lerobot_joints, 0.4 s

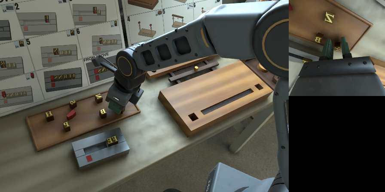R joints 19 28 112 5 31 -20, 494 -137 813, 17 -1 -99, -5 -100 0, 25. Torso joints 405. Camera 332 273 1389, 14 -63 -76, -91 -39 15
{"j1.pos": 18.7, "j2.pos": 27.6, "j3.pos": 111.6, "j4.pos": 5.1, "j5.pos": 31.4, "j6.pos": -20.2, "grip.pos": 27, "t1.pos": 405.0}

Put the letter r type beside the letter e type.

{"j1.pos": 18.7, "j2.pos": 27.6, "j3.pos": 111.6, "j4.pos": 5.1, "j5.pos": 31.4, "j6.pos": -20.2, "grip.pos": 12, "t1.pos": 405.0}
